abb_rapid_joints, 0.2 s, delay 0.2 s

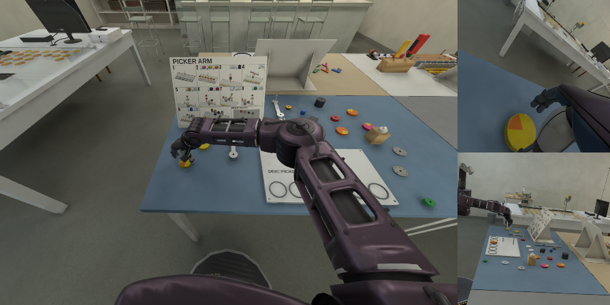R joints 85 -8 -103 74 80 -40 15, 446 255 34, 0 0 -100, 29 96 -1, 66, tips 12 0 104, 20 79 105, 6 78 105, -8 34 55, -18 33 50. Torso joints 637. Base. Camera 126 14 513, 62 12 -78, 19 -98 0
MoveAbsJ [85.0,-8.4,-103.5,73.9,79.6,-40.5,15.1], vmax, fine, tool0;
g_MoveTo 66.0;
Set_thumb [12.5,-0.1,104.5];
Set_index [20.3,78.7,105.3];
Set_middle [5.6,78.3,104.8];
Set_ring [-7.9,34.2,54.9];
Set_little [-17.8,32.9,49.8];
Set_torso [637.2];
Set_base [0.0,0.0,0.0];

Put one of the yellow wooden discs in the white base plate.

MoveAbsJ [79.9,-8.3,-100.7,72.3,74.6,-42.0,13.7], vmax, fine, tool0;
g_MoveTo 50.8;
Set_thumb [12.6,8.2,104.5];
Set_index [20.3,70.0,105.3];
Set_middle [5.6,69.7,104.8];
Set_little [-17.7,33.0,49.8];
